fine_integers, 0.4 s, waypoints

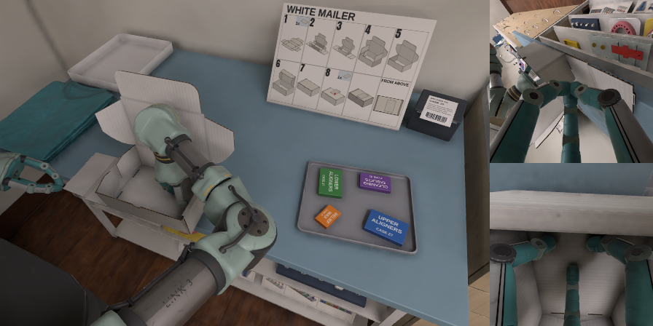R 507 -61 875, 1 0 -100, -91 42 -1, 44, tips 0 -31 145, 26 16 144, -24 16 144. L 379 225 924, 29 -81 -51, -13 50 -86, 0, tips 0 5 147, 5 -4 146, -5 -4 147. Base. Camera 169 -425 1511, 58 30 -76, 40 -91 -6
50703,-6134,87543,-16894,26345,-53,4412,0,-3080,14481,2573,1566,14411,-2430,1632,14445,37923,22464,92401,-3788,25490,-14407,0,0,473,14683,550,-369,14630,-490,-393,14697,0,0,0

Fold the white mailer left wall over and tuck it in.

50656,-6326,86350,-16937,26449,9,5411,0,-3533,14611,3006,1744,14621,-2956,1729,14649,37096,26507,85980,-6105,19664,-17829,3603,0,-2085,12908,-2397,1397,11978,2554,1487,11842,-4,2,2
